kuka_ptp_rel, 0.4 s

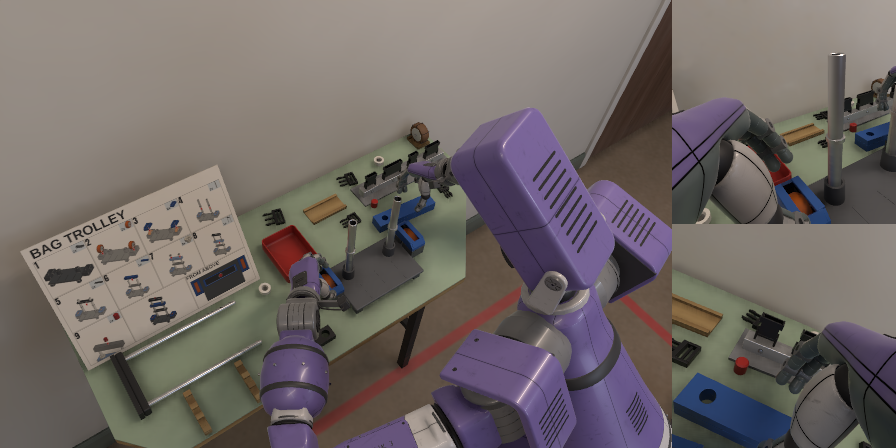R joints 43 49 -14 120 33 -82 56, 509 -278 68, 8 19 -98, 93 -36 0, 54, tips 15 12 124, 23 81 125, 6 81 125, -10 40 66. L joints 86 62 -70 117 82 -30 25, 489 80 130, -6 -55 -83, -85 46 -25, 48, tips 15 -15 125, 23 -78 125, 7 -78 125, -10 -40 66. Torso joints 411. Base. Camera 59 634 1223, 37 -49 -79, -77 -63 3

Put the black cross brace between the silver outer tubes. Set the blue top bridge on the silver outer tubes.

L: PTP_REL {A1 2.68, A2 1.14, A3 -0.95, A4 5.88, A5 -16.21, A6 -11.00, A7 6.08}
L: GRIP(48.5)
